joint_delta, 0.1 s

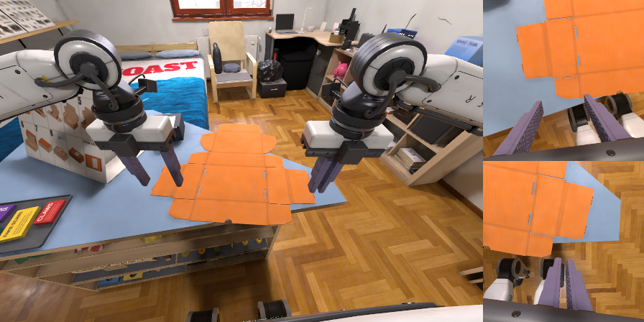R joints 91 54 -75 124 -80 103 -102, 360 -211 139, -1 0 -100, -13 -99 0, 9. L joints 96 41 -82 110 -82 99 -118, 418 160 140, 0 -1 -100, -13 -99 1, 74. Torso joints 255. Base. Head -6 46. Camera 150 -8 465, 69 -7 -72, -10 -99 0

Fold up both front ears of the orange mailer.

R464485477510451468533491 L467544486503461481441471 B500500500
